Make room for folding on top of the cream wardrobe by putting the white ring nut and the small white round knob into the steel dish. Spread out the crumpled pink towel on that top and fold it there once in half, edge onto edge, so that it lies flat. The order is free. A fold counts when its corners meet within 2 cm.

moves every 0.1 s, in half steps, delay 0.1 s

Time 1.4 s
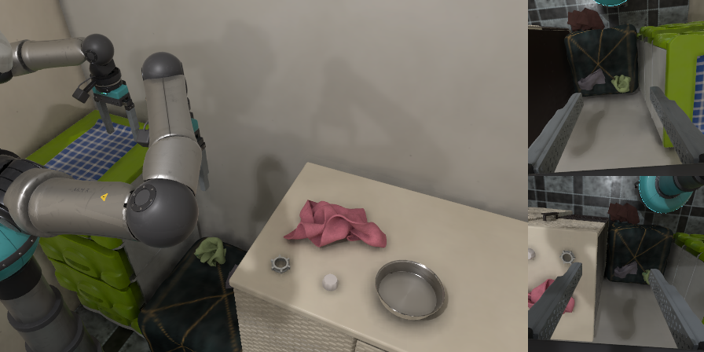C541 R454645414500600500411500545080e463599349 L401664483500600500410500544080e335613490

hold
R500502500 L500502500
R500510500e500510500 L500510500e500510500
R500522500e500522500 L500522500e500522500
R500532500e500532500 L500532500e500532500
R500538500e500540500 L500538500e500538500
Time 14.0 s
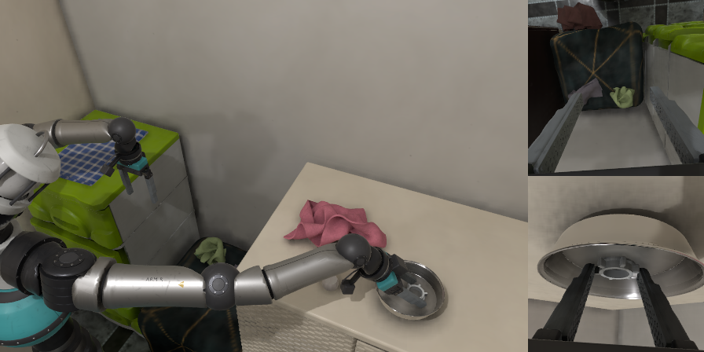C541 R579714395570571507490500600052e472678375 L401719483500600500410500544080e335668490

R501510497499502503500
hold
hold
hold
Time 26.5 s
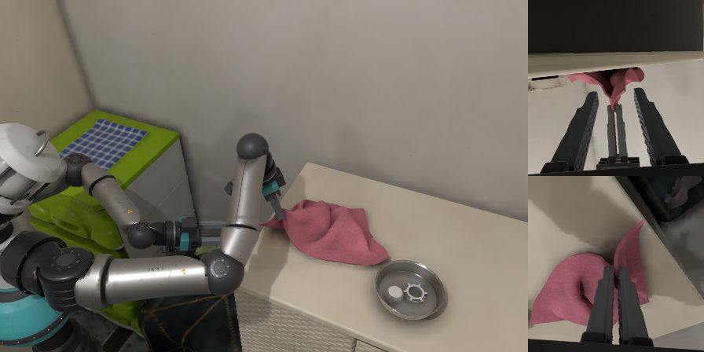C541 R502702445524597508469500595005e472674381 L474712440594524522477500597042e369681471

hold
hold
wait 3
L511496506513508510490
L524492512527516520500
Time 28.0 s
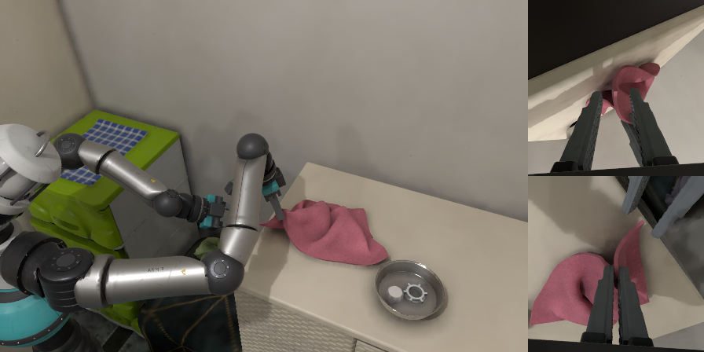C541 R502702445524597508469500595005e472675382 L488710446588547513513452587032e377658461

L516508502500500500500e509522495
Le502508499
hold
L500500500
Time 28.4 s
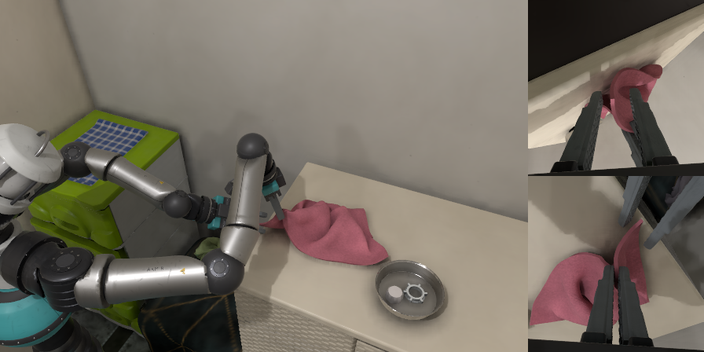C541 R502702445524597508469500595005e472674381 L492712447587547513513452587032e379663460

L500500500500500500468
L500500500
hold
hold
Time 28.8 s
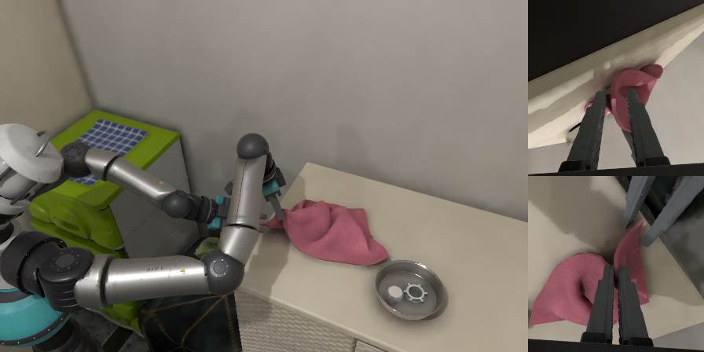C541 R502702445524597508469500595005e472674381 L492712447587547513513452587019e379663460

hold
hold
hold
hold
R500500500500500500531
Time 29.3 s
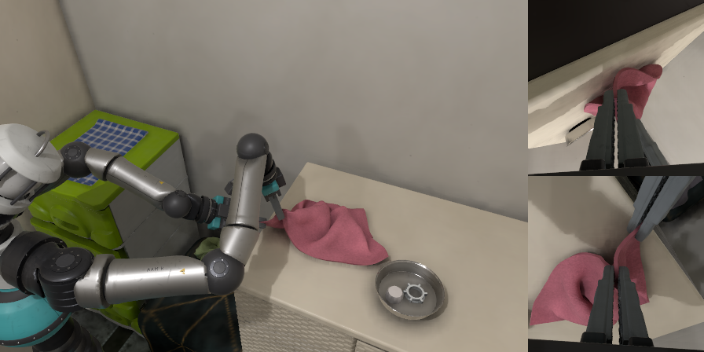C541 R502702445524597508469500595005e472674381 L492712447587547513513452587002e379663460

hold
hold
hold
hold
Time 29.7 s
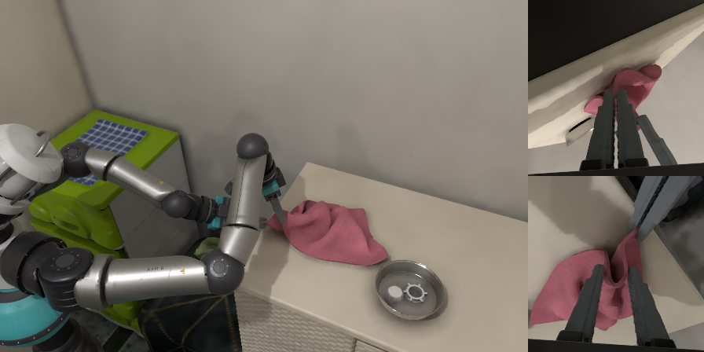C541 R502702445524597508469500595033e472674381 L492712447587547513513452587002e379663460

hold
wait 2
R502492506500498500500
R506480515500492500500
R513474529498484501500e497478531 Le498500501
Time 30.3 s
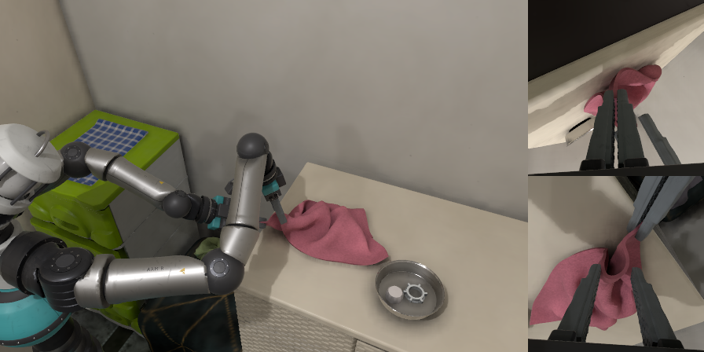C541 R502701445524597508468500595036e472673382 L492712447587547513513452587002e379663460

R524478544494476500500
R530488555490472497500
R531504559489470498500
R530512549490474497500
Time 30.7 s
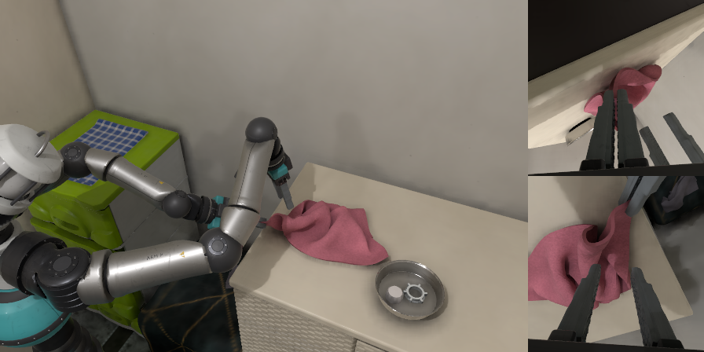C541 R507697454523597508453504588036e470669393 L492712447587547513513452587002e379663460

R523512538492482497500
R513508523495490498500
R506504510
hold
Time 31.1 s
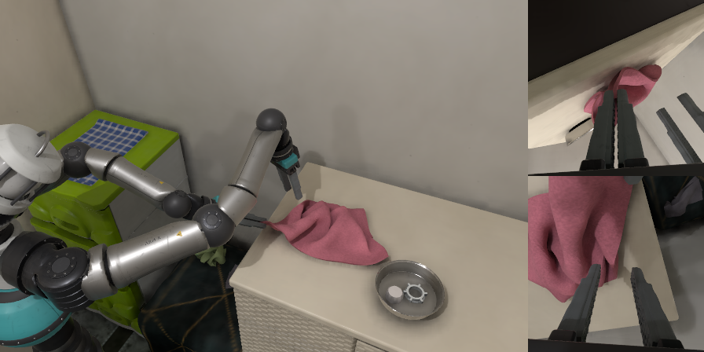C541 R511699462523597505441510580036e466666405 L492712447587547513513452587002e379663460

R500500500
hold
hold
hold
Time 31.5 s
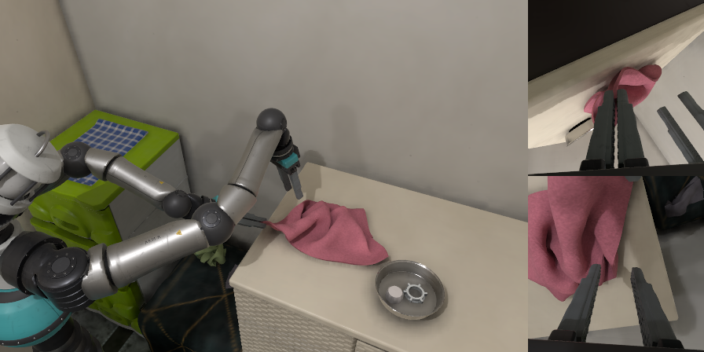C541 R512699463523597505441510580036e466666405 L492712447587547513513452587002e379663460

R514516508501494502489
R529534514504490505500
R534546517505490507500
R531548518504492505500
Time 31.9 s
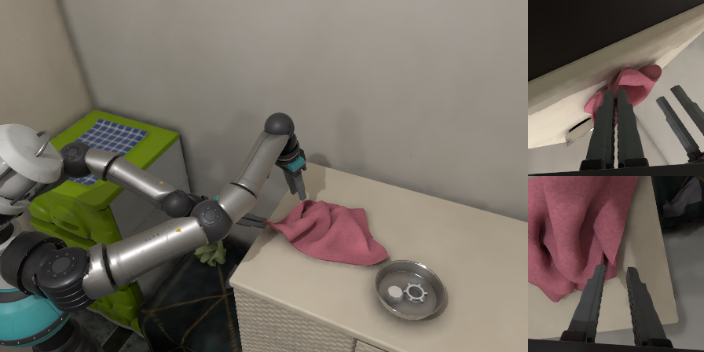C541 R516704465520598508437507578025e465666407 L492712447587547513513452587002e379663460

R523546515501494504500
R516544509
R511540506501500497500
R510534503e503504497
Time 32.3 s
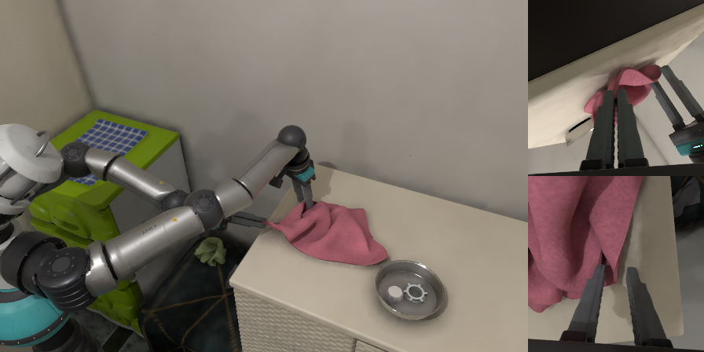C541 R520714467518598510434504575025e461666416 L492712447587547513513452587002e379663460

R507520502e498494501
R504506500e498494501
hold
hold
